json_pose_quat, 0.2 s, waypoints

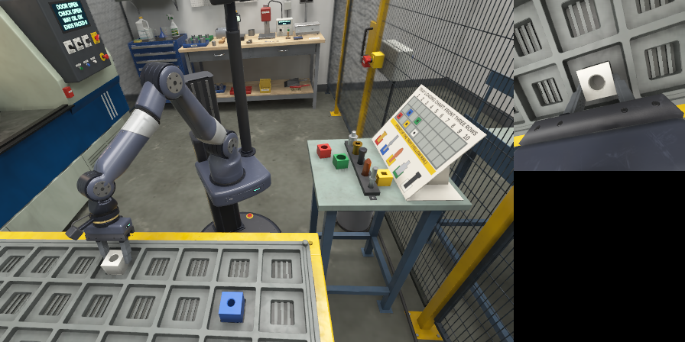R 375 -441 74, 27 -15 -95, -50 -87 -1, 50. Base. Camera 945 -230 678, -73 31 -61, 44 89 -8
{"arm": {"position": [0.375, -0.441, 0.074], "rotation": [0.038, 0.954, -0.256, 0.153], "gripper": 0.050}, "base": [0.000, 0.000, 0.000]}

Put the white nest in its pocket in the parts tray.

{"arm": {"position": [0.375, -0.441, 0.073], "rotation": [0.037, 0.954, -0.256, 0.152], "gripper": 0.063}}
